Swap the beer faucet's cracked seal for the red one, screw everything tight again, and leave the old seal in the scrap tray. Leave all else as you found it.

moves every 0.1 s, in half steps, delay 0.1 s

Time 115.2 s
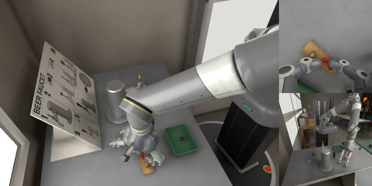C545 R495670338500600500419500558013t500480658i530625657m500516660r470625657e571541317

Rt500500499i500499501m500498499r500499501
Rt500502498i500495505m500495497r500493506
Ri500493506
R500500500t500504498i500492507m500495497r500492506
R500496500i500493506m500495498r500492506
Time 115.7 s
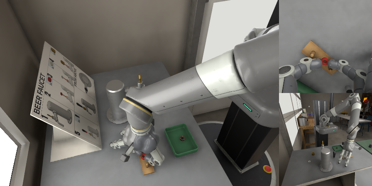C545 R495670338500600500419500558012t500480658i530618663m500515660r470619662e571541317

R500488500i500495503r500492506
R500480500i500496503r500492505
R500474500i500496502r500492505
R500472500i500495503r500492505
R500472500i500497502r500492504
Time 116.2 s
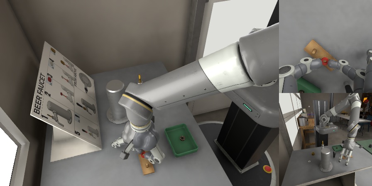C545 R495664338500600500419500558012t500480658i530609669m500515660r470606671e574538318

R500478500i500495503r500494503
R500486500
R500494500
hold
Ri500498501
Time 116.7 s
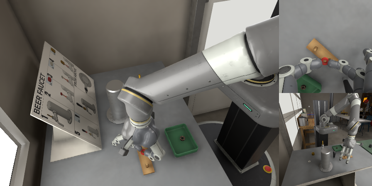C545 R495661338500600500419500558012t500480658i530604672m500515660r470600673e575536319

hold
R500490504e503500499
R499474509500502500500i500498501
R500450512500504500500
R499428518500506500500
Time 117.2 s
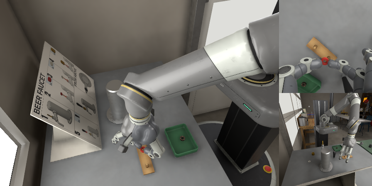C545 R495655340500600500420500559012t500480658i530602673m500515660r470600673e577533321

R500410523500508500500
R500402528501508498500e529458534
R500404535501508498500e524464533
R498416546501510498500e516466535
R497434563499510497500e503470537
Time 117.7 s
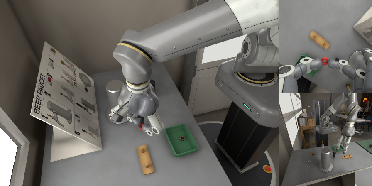C545 R495630349499600500425499566012t500480658i530601673m500515660r470600673e585522331

R496452581499510497500e492472537
R496466596501508498500e483476536
R497474603501508498500
R499478607501510498500
R499480607500510500500
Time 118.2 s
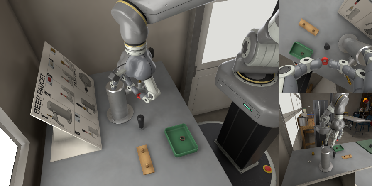C545 R494621371500600499430501572012t500480658i530601673m500515660r470600673e581516340

R498482601502508501500
R498486592503508499500
R498496573503508499500
R497508552
R499514529
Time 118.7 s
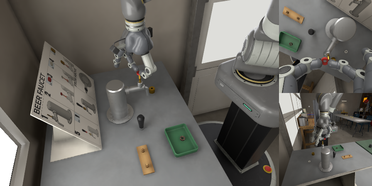C545 R494618397500600500436500577012t500480658i530601673m500515660r470600673e573512351

R500514512
R501510503
R501506498500502500500
hold
R500500500
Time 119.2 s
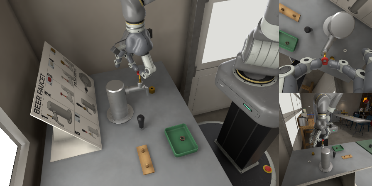C545 R494621398500600500436500577012t500480658i530601673m500515660r470600673e571513351

hold
hold
R500502500
R500506500
R498508499
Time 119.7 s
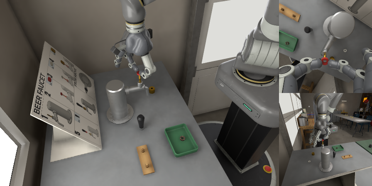C545 R494621398500600500436500577012t500480658i530601673m500515660r470600673e571513351

R498510499
R500510500
R502512501
R502516501
R500522500e490508489
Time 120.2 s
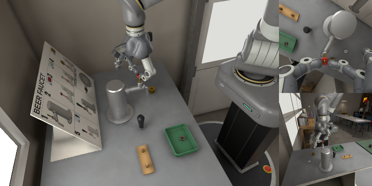C545 R494625398500600500436500577012t500480658i530601673m500515660r470600673e569514350

R500524500
R500524500
R500520500
R500514500
R500508500
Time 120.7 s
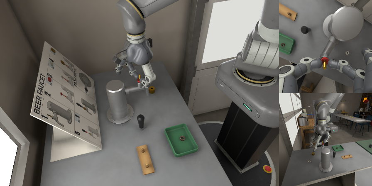C545 R494630398500600500436500577012t500480658i530601673m500515660r470600673e566516349

R500504500
hold
hold
Rt500502499i500499500m500497499
Rt500499500i500499500m500499500
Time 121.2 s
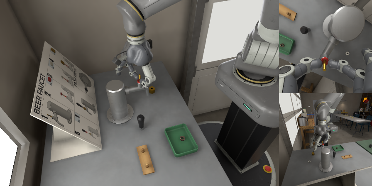C545 R494631398500600500436500577012t500480658i530601674m500515660r470600673e565516348

Rt500498500i500501500m500502500
R500500500500498500500t500497500i500501500m500503500
Rt500496500m500505500
Rt500495500i500510494m500508500r500511494
R500490500i500515490m500506500r500518489
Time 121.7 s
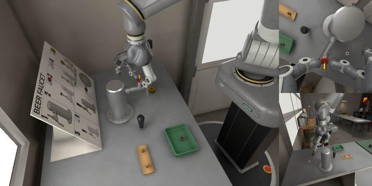C545 R494631398500600500436500577021t500476658i530604672m500520660r470602672e566516349

R500480500500502500500i500515490r500518488
R500466500i500513490r500513490
R499458502i500509493r500508493
R497458510i500506495r500505496
R491464523i500503497
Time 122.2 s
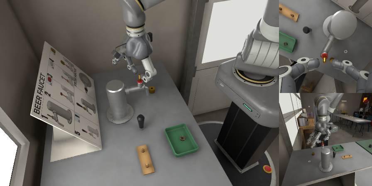C545 R494623399500600500436500577027t500474658i530623659m500524660r470622659e569514350

R482478545
R476494563i500501499
R472512574e441514525
R471526576i500505496r500501499e430520523
R473544565e431524522
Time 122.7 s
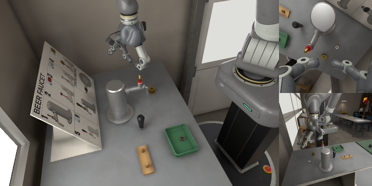C545 R487622416501600499436501577027t500473658i530623659m500524660r470624657e557515358

R478562552i500502498e436530518
R485578540e439534512
R489588531e441538509
R490592524
R491592523
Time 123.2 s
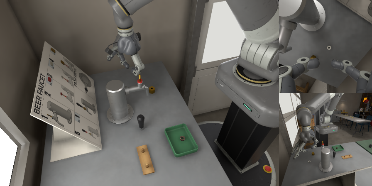C545 R483643426501600499436501577027t500473658i530625657m500524660r470625657e539526362

R493584519
R495572513
R498554508
R499534502
R500516500
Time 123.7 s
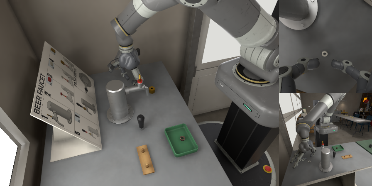C545 R481661430501600499436501577027t500473658i530625657m500524660r470625657e529534366

hold
hold
hold
R501508498
R501518498
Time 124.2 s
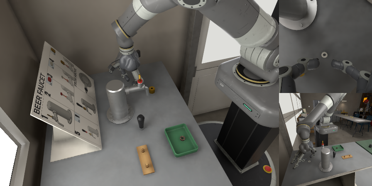C545 R481662430500600500436500577027t500473658i530625657m500524660r470625657e528534366

R501528498e487518495
R502532501
R502532501502500501500
R500528500
R501518498
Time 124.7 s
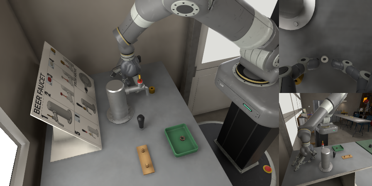C545 R482669430500600500436500577027t500473658i530625657m500524660r470625657e525538365

R500510500
hold
hold
hold
hold
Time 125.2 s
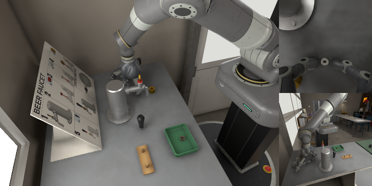C545 R482671430500600500436500577027t500473658i530625657m500524660r470625657e524540366

Rt500505500m500495500
hold
Rt500505500m500495500
Rt500504500m500495500
Rt500503500m500495500
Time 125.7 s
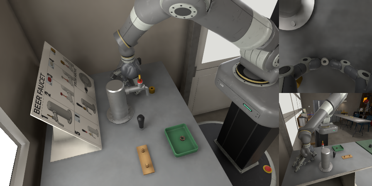C545 R482671430500600500436500577016t500478658i530625657m500518660r470625657e524540366

Rt500503500m500495500
Rt500504500m500494500
Rt500499499m500499499
Rt500501498i500498502m500496498r500498502
Rt500502497i500493506m500495496r500493506
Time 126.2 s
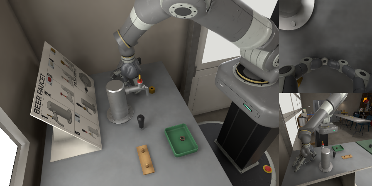C545 R482671430500600500436500577012t500479658i530625657m500514660r470625657e524540366

R500498500t500503498r500493506
R500494500t500504498i500493506r500492506
R500488500i500492506m500495498r500492506
R500482500i500492506r500492506
R500476500r500492505
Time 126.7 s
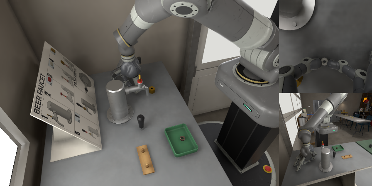C545 R482669430500600500436500577012t500479658i530614666m500514660r470614665e525539366

R500470500i500494504r500492505
R500472500r500493504
R500478500i500496502r500493504
R500486500
Ri500497502r500496502
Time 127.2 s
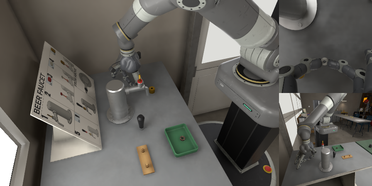C545 R482662430500600500436499577012t500480658i530606671m500515660r470602673e529535365

Ri500495502
hold
hold
R501482498i500498501
R502462497
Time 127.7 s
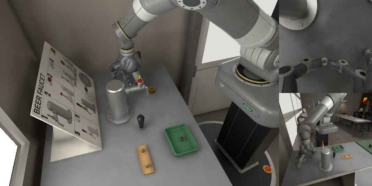C545 R482661430500600500436500577012t500480658i530601673m500515660r470600674e529534365

R502442492
R504426489e538466488
R504412489e546462486
R505406487e552460491
R506408483e555462493
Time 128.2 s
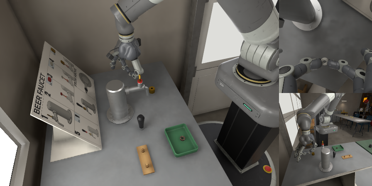C545 R483640427499600501436499577012t500480658i530600674m500515660r470600674e542523362

R508416475e555464491
R516430458e558468486
R522442443e563470480
R529454429e569476474
R529464420e570480472
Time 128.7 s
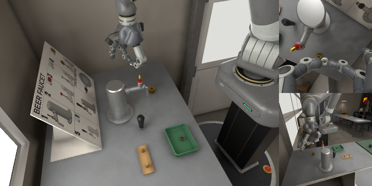C545 R488621414499600501436499577012t500480658i530600674m500515660r470600674e560514357

R529478424e562486474
R526486434e548492478
R517498452e529498482
R510508471e512502488
R505514487e499504495
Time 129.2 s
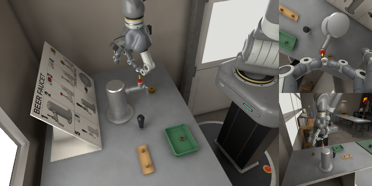C545 R493618399499600501436499577012t500480658i530600674m500515660r470600674e572512352

R500514496498500499500e494504499
R500508500e493502500
hold
hold
hold
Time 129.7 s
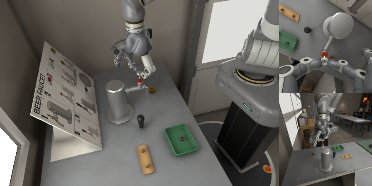C545 R494621398500600500436500577012t500480658i530600674m500515660r470600674e571513351

R500502500
R500504500
R500506500
R500508500
R500510500
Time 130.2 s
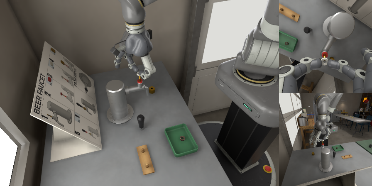C545 R494622398500600500436500577012t500480658i530600674m500515660r470600674e570513350

R500510500
R500512500
R501516498
R500520500
R500520500
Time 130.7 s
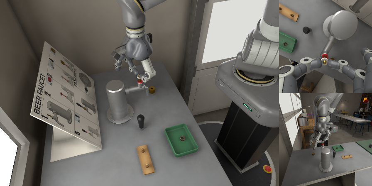C545 R494625398500600500436500577012t500480658i530600674m500515660r470600674e569514350

R500518500
R500514500
R500510500
R500506500
hold
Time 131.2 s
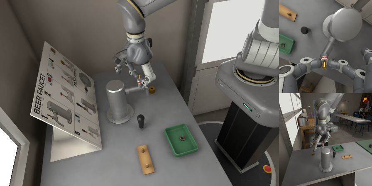C545 R494630398500600500436500577012t500480658i530600674m500515660r470600674e566515349

hold
hold
Rt500501502i500502499m500497500r500501499
Rt500487513i500508496m500513512r500507496
Rt500458522i500517490m500544521r500515491
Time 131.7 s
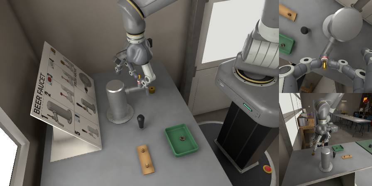C545 R494630398500600500436500577012t500479659i530601673m500514661r470601673e566515349

Rt500436516i500519487m500564517r500516490
Rt500444506i500515489m500559505r500515489
Ri500510492m500535497r500512491
Rm500516496
Rt500494498
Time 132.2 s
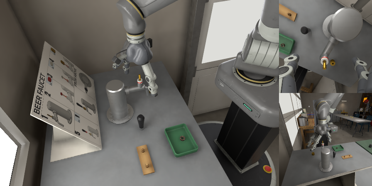C545 R494630398500600500436500577152t500412678i530624658m500588679r470624657e567515349

Rt500495498
R500492500t500504499m500492500
R500480500t500509499m500488500
R502464501t500510499m500489500
R501452505t500509499m500490500
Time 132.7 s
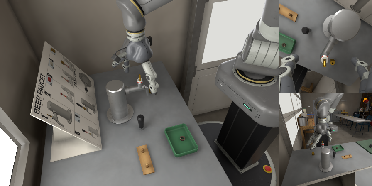C545 R494627398500600500436500577139t500417677i530625657m500580679r470625657e568514350

R504460512500502500500t500507499m500489499
R510482522500504500500t500507500m500489500
R517514534499508497500t500506500m500489500
R523546547499510497500t500507500m500488500
R525566555500510500500t500508500m500488500
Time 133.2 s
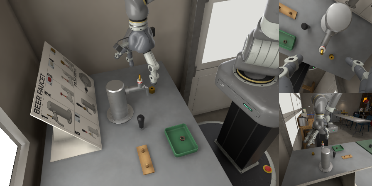C545 R497625406500600500441501580110t500428676i530625657m500562678r470625657e569512354

R528574559502512501500t500508500m500488500e451516508
R529576557502512501500t500509499m500488500e443522510
R527578556502512501500t500509500m500488500e440522518
R524574549501510503500t500509500m500488500e441522521
R520568540501508503500t500510500m500488500e445524521
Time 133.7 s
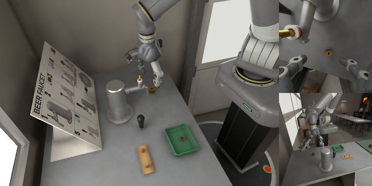C545 R504644419501600500449501586083t500439676i530625657m500545678r470625657e556516357

R512556526502506501500t500510500m500488500e456522518
R506542513502504501500t500509500m500495500e471516510
R502524504t500511500m500495500
R502510501t500512500
Rt500512500m500498500
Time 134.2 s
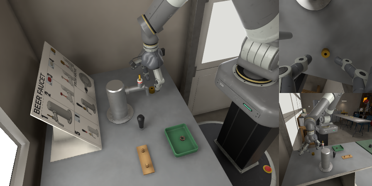C545 R506655424500600500452500588057t500453676i530625657m500533678r470625657e545521361

Rt500508500
Rt500507498i500498501m500487496r500498502
Rt500504500i500500499m500499500r500499500
R500504500t500507498i500499500m500493498r500499501
R500512500t500503501i500502498m500507502r500501499
